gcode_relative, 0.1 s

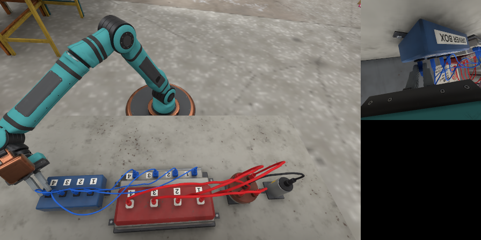R 579 -662 80, 86 30 -41, -33 94 0, 11. Base. Camera 892 -355 720, -50 32 -81, 44 89 8

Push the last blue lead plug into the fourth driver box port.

G91 G1 X0.0 Y0.0 Z0.0 A0.0 B0.0 C0.0 S30.2
